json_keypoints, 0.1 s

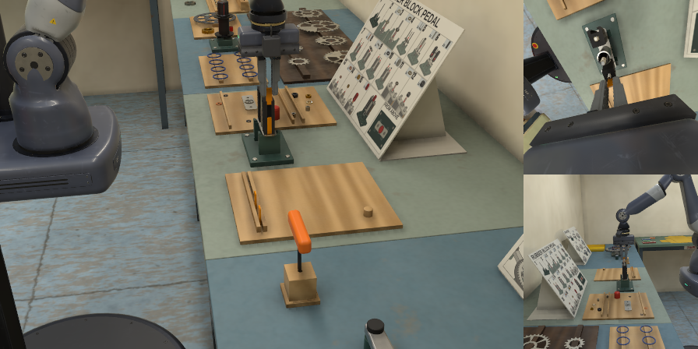R 481 -24 1006, 0 0 -100, 100 0 0, 11. Base. Camera 295 -1205 1456, 13 87 -47, 99 -15 -2
{"arm": {"points": [481.8, -24.1, 1126.2, 465.7, -24.0, 1006.2, 497.1, -23.9, 1006.1]}, "base": [0.0, 0.0, 0.000]}

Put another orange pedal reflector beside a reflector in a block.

{"arm": {"points": [481.8, -24.5, 1123.7, 466.6, -24.3, 1003.7, 496.2, -24.3, 1003.6]}, "base": [0.1, 0.0, 0.000]}
